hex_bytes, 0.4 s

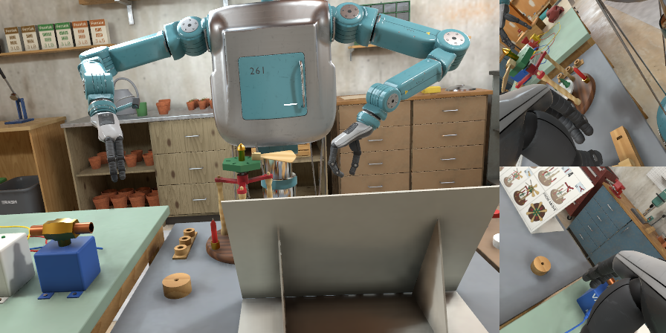R -332 226 961, 1 100 0, 32 0 -95, 96, tips 15 -12 123, 21 106 124, 4 106 125. L 243 318 1120, 0 100 -1, 99 0 17, 21, tips 15 -29 124, 21 -65 126, 5 -64 125. Base. Camera 469, -2 25 97, 100 8 0

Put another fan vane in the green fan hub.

80080080080080080000080080080080080080080080080080A838B0E80A815A51C8C800800800800800800800800800800800800
